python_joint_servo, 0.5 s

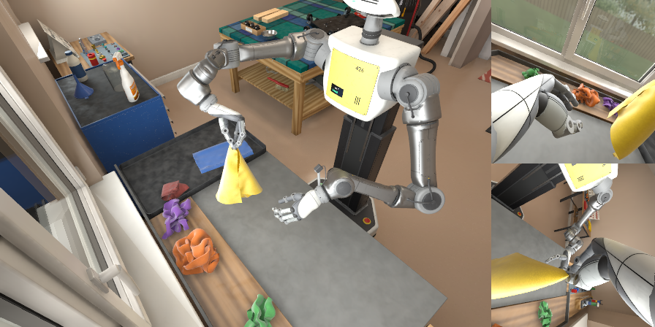R joints 85 42 -55 78 131 -81 -107, 674 -14 421, 28 50 -82, -87 49 0, 0, tips 18 46 135, 27 51 135, 7 51 136, -11 51 131. L joints 10 35 -31 123 8 -50 99, 613 148 196, 36 -76 -55, -90 -43 0, 29, tips 15 -29 134, 25 -74 135, 6 -74 135, -11 -74 131. Torso joints 789. Base. Camera 1025 611 1061, -37 -59 -72, -81 58 -7
right.servo_j([1.482, 0.738, -0.962, 1.357, 2.289, -1.412, -1.867])
right.gripper.move(0.000)
right.move_thumb(0.018, 0.046, 0.135)
right.move_index(0.027, 0.051, 0.135)
right.move_middle(0.007, 0.051, 0.136)
right.move_ring(-0.011, 0.051, 0.131)
left.servo_j([0.182, 0.606, -0.534, 2.143, 0.140, -0.881, 1.734])
left.gripper.move(0.029)
left.move_thumb(0.015, -0.029, 0.134)
left.move_index(0.025, -0.074, 0.135)
left.move_middle(0.006, -0.074, 0.135)
left.move_ring(-0.011, -0.074, 0.131)
torso.move(0.789)
base.move(0.000, 0.000, 0.000)

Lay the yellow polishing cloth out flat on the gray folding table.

right.servo_j([1.478, 0.738, -0.964, 1.360, 2.287, -1.410, -1.870])
right.move_thumb(0.020, 0.067, 0.126)
right.move_index(0.022, 0.041, 0.130)
right.move_middle(0.006, 0.045, 0.132)
right.move_ring(-0.011, 0.052, 0.131)
left.servo_j([0.246, 0.364, -0.573, 1.990, -0.084, -0.926, 1.791])
left.gripper.move(0.030)
left.move_thumb(0.014, -0.028, 0.134)
left.move_ring(-0.011, -0.075, 0.131)
torso.move(0.792)
